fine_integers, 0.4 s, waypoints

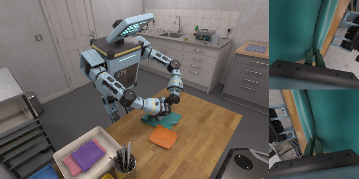R 337 3 779, -67 -12 -73, 72 12 -68, 9. L 309 158 778, -69 -11 -72, -70 -12 70, 10. Base. Camera 917 -710 1651, -61 58 -54, 71 70 -4
33682,300,77937,-16448,-19544,7726,893,30895,15759,77769,18897,-15978,-6563,1006,0,0,0

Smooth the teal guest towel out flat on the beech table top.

33809,248,77982,-17606,-20827,5839,1418,30967,15761,77841,20393,-17140,-4999,2096,-12,0,0
